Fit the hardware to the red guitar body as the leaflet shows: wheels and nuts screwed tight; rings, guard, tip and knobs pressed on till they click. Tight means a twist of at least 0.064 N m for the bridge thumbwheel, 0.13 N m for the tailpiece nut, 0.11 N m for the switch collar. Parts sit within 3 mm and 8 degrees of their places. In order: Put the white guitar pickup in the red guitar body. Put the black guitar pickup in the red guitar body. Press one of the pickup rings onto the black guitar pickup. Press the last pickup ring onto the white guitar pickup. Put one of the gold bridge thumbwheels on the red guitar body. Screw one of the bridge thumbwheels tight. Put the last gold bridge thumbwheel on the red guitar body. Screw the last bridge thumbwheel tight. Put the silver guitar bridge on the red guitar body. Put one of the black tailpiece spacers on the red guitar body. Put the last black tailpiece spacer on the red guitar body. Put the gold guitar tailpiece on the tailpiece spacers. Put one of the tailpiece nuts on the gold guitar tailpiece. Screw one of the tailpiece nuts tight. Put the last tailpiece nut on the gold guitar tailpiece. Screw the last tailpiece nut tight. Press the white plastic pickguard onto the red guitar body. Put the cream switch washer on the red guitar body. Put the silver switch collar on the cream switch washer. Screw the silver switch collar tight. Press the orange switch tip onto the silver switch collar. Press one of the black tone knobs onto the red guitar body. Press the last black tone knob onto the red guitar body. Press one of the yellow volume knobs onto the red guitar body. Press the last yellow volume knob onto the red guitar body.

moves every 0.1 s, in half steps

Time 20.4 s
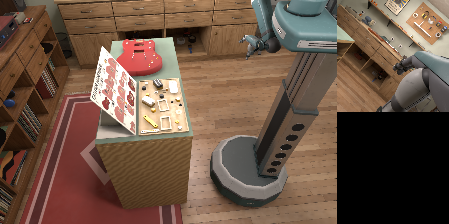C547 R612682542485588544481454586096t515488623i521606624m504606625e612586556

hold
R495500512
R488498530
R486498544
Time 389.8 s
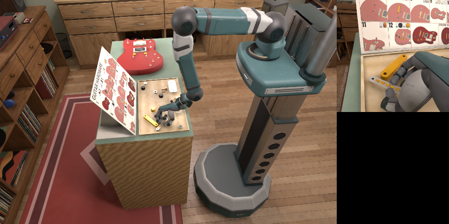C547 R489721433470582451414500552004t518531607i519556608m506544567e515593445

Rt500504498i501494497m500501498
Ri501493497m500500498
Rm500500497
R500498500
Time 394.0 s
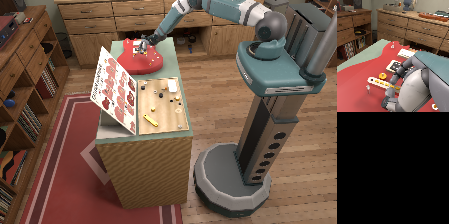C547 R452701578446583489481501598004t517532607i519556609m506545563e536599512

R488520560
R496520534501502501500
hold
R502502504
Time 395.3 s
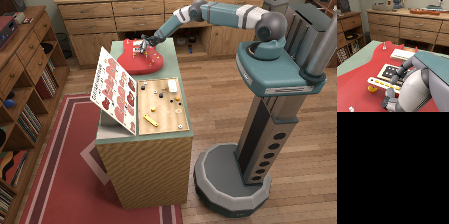C547 R451707586439579492491503600004t517532607i519556609m506545563e538612513

hold
hold
hold
R500506500499502501500
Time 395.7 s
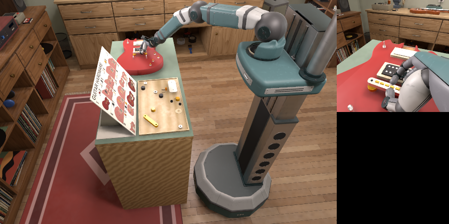C547 R451708586439579492491503600004t517532607i519556609m506545563e538613513

R500510500
R501510499
R500502500501500501500
hold
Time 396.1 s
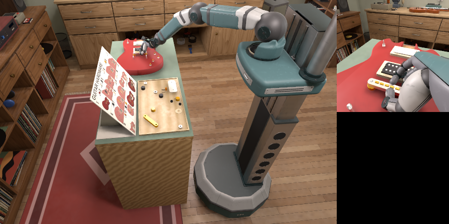C547 R451709586438578492492503600004t517532607i519556609m506545563e538615513

hold
Rt500502499i500494497
Rt500501500i500498499
Rt500499500i500501500
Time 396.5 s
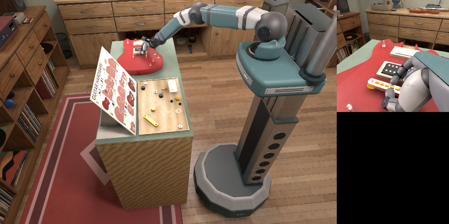C547 R451709586438578492491503600004t517532608i519556609m506545563e538615513

Rt500496500i500503500
R500502500t500494500i500505500
Rt499493500i499510499m500499505
Rt500499499i499507499m500498507
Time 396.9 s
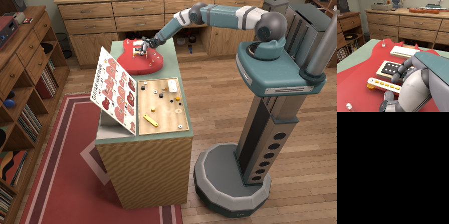C547 R451709586438578492492503600014t517525607i518564608m506545565e538615513

Rt500502499i499503499m500498507
Rm500500506
Rm500500505
Rt500501500m500500503
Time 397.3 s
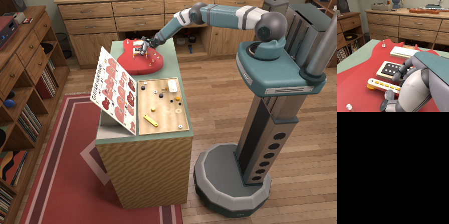C547 R451709586438578492492503600011t517528607i518565608m507543572e538615513

Rm500500503
Rm499501503
Rm499501504
hold
R498498496t500499500i500501500m500500502
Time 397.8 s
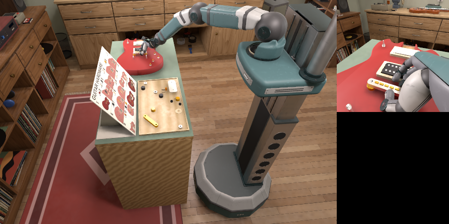C547 R451709586438578492491503600011t517529607i518565608m506544575e538615513

R501480490
R508460480499498499500
R524458451500494497500t500499500m500500499
R538472421501492496500m500500498
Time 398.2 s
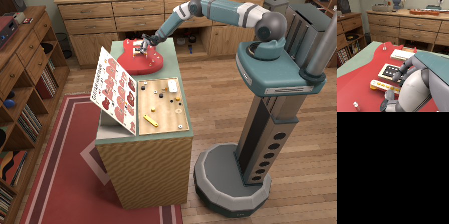C547 R452704584438578492491503600012t517528607i518566608m506544576e537603513

R547490402501490493500
R550502396501488493500
R548512395501488493500
R547514393501488493500
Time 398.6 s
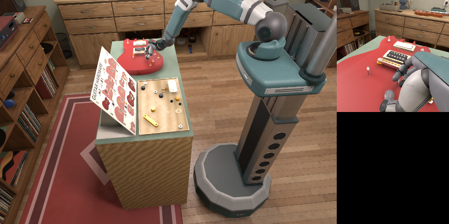C547 R463703561442581488483502598013t517527607i518566608m506544574e536587509

R545514392501486493500
R545514392501486493500
R547514393503486494500
R547516393503484494500
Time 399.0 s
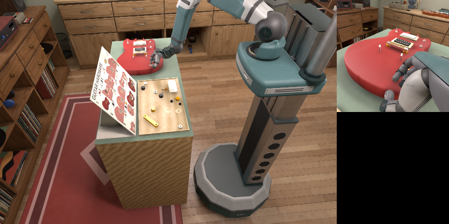C547 R474706540447583484473501596013t517527607i518566608m506544574e535580504

R545514392503484494500
R545514392500484494500
R545514395500484494500
R545514395501482496500
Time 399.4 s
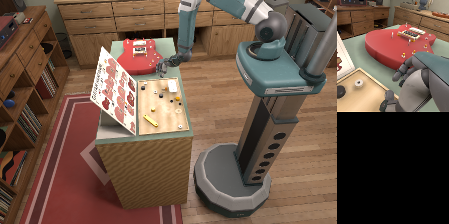C547 R484709519452586480463501593013t517527607i518566608m506544574e532577498

R547514393504480496500
R547514393503478494500
R545514392503478494500
R545514395503476497500
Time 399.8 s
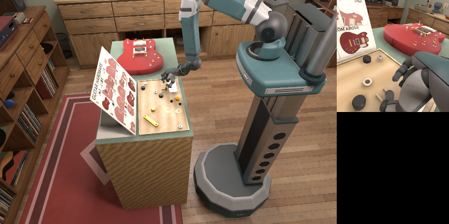C547 R495711497459588475449501586013t517527607i518566608m506544574e527579490

R544514399503476497500
R540512406503478497500
R528508428501482499500
R519506453501488499500
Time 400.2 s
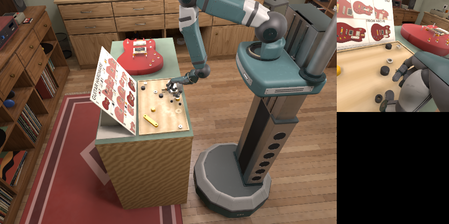C547 R503714479465589472437499577013t517527607i518566608m506544574e521583482

R509504476
R502502489499498499500
hold
R499500499500500500500
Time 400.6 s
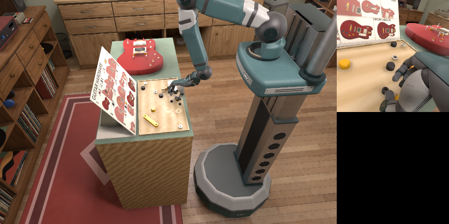C547 R504714476466589470434500576013t517527607i518566608m506544574e520584479

R497502500
R487514496500498500500
R480528492500496500500
R484536494
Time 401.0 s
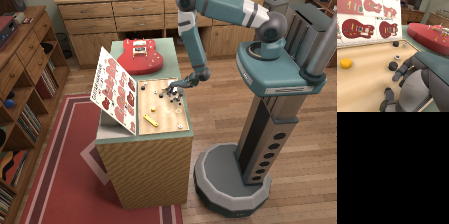C547 R502717475466589470433500575013t517527607i518566608m506544574e520586479

R494534497
R500520500
hold
R500500500
hold
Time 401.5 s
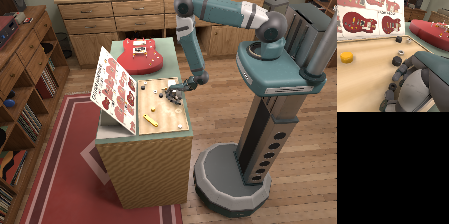C547 R501722475467589470433500574013t517527607i518566608m506544574e518591478

Rt500505500i500495500
hold
Ri500495500
Ri501495500
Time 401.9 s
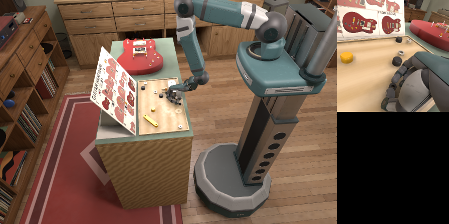C547 R501722475467589470433500574006t517532607i518562608m506544574e518591478

Ri501495500
Rt501502500i501494500
Rt501499499i500499499
Rt500501498i500498498m500500498
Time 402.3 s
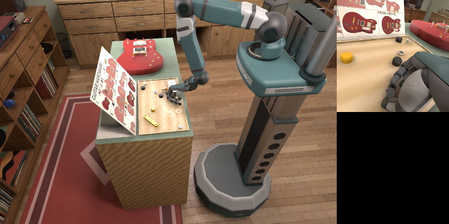C547 R501722475466589470433500574004t518532607i519558609m506544574e518591478

Rt500502498m500500497
Rt500504499i500497499m500500497
Rm500500497
Ri501496498m500500497
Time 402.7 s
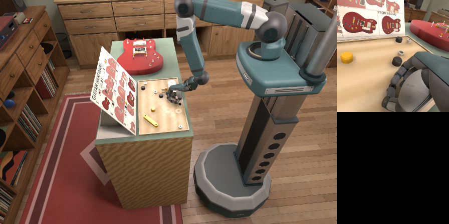C547 R501722475467589470433500574003t518533606i518558608m506544570e518591478

Rt500503499i501495498m500500497
Rm500500497
R500498500
R500496500m500500497
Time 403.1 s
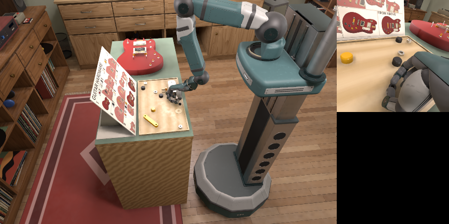C547 R501721475467589470433500574003t518533606i518558608m506544567e518591478

R500494500
R500492500
R500490500
R500490500
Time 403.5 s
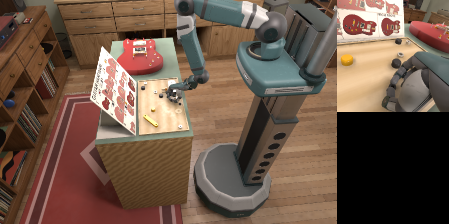C547 R501720475467589470433500574003t518533607i518558608m506544565e519589478

R500492500
hold
hold
hold
R493484510500502500500
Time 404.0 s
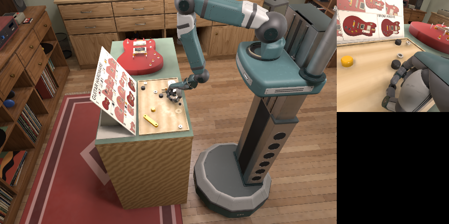C547 R501719475467589470433500574003t518533607i518558608m506544565e519588478

R484470526500506500500
R468468549500510500500
R456474571500514500500
R447480584500516500500
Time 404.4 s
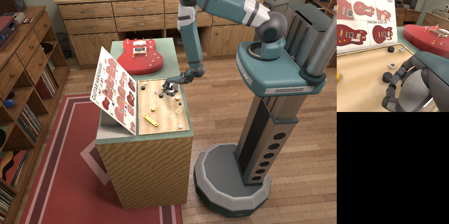C547 R495713484465589472438500578003t518533607i518558608m506544565e523581483

R444484590501514499500
R446488591501514499500
R444488593500514500500
R444490593500512500500
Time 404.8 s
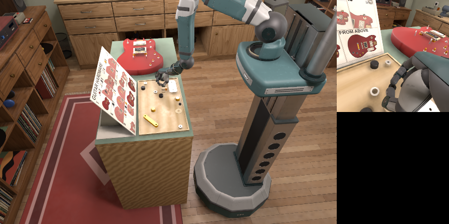C547 R483711502462589475446500584003t518533607i518558608m506544565e527577490

R444490593500512500500
R447490593501510501500
R447490593503510500500
R447490593501510499500
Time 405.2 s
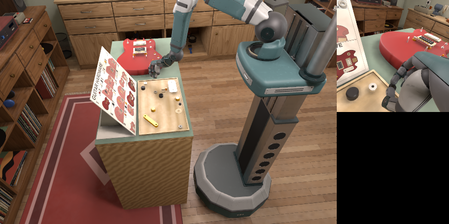C547 R473709518461589478452500588003t518533607i518558608m506544565e530579495

R446488594500510500500
R446488591501508501500
R446490591501508501500
R446490591500508500500
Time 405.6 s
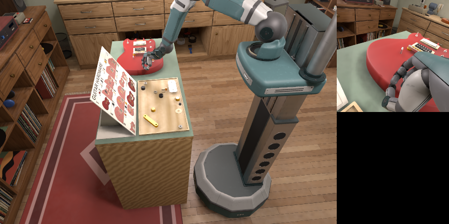C547 R460707539459589481458500591003t518533607i518558608m506544565e531584500

R446490594500506500500
R446490594503506500500
R448490591501506501500
R448490586501506501500
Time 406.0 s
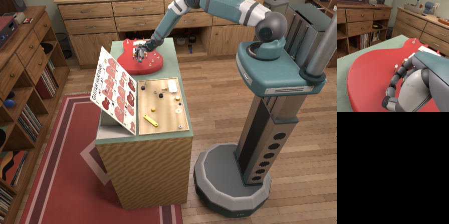C547 R448705558459590483462501593003t518533607i518558608m506544565e531595505

R454492577
R467494559501504501500
R480496539
R491496519
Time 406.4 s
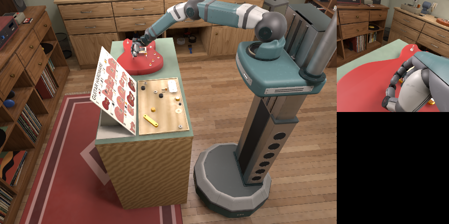C547 R440703571458590484465500594003t518533607i518558608m506544565e532608507

hold
hold
hold
R500508500
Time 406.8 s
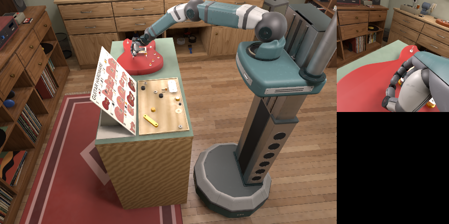C547 R440703571458589485465500594003t518533607i518558608m506544565e532609507

R500514500500498497500
R501518501
R500514503
R500510500
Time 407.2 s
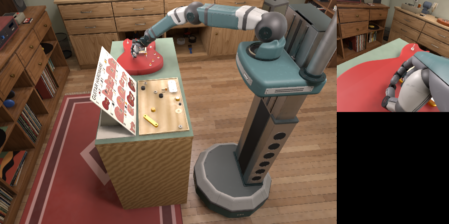C547 R440706572459590484464500593003t518533607i519558608m506544565e533612507

hold
hold
hold
R500510500
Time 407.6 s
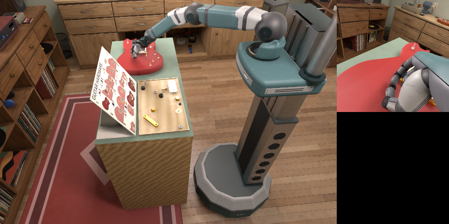C547 R440707571459590484464500593003t518533607i518558608m506544565e533613507

R500522500
R500530500
R500526500
R500516500
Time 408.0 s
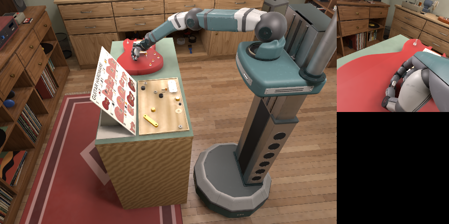C547 R440712571460590484464500593003t518533607i518558608m506544565e533619507

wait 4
Rt500501499i501498499
Rt499500500i500499500
Rt500497501i500502500
Rt500495500i499505500
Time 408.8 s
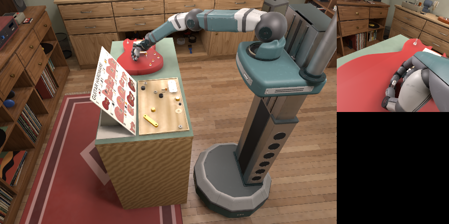C547 R440712571459590484464500593003t518533607i519558609m506544565e533620507

Rt500494499i499509499m500500502
R500500500t500496499i499507499m500500505
Rt500499500m500500506
Rt500501500m500500506
